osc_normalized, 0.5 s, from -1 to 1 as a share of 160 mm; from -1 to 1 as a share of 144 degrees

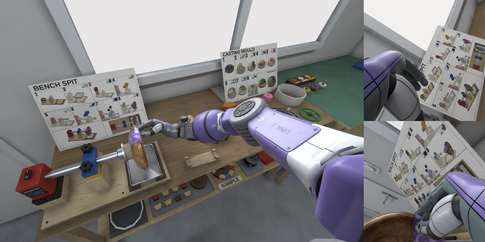R 537 -12 125, -18 98 3, 97 19 -12, 4, tips 15 36 124, 24 55 126, 6 56 126, -10 43 55. L 517 329 342, 41 8 -91, -70 66 -26, 53, tips 15 -13 124, 21 -81 126, 4 -81 125, -12 -81 122. Base. Head -22 45. Camera 104 -30 596, 65 -26 -71, -37 -93 0

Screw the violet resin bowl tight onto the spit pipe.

[0.004, -0.001, 0.047, -0.001, -0.037, -0.001, 0.85, -0.013, -0.105, 0.030, 0.018, 0.077, 0.022, 0.005, 0.057, 0.019, 0.000, 0.000, 0.000, 0.000, 0.000, 0.000, 0.000, 0.000, 0.000, -0.11, 0.000, 0.000, 0.000, 0.000, 0.000, 0.000, 0.000, 0.000, 0.000, 0.000, 0.000, 0.000, 0.000, 0.000, 0.000, 0.000, 0.000]
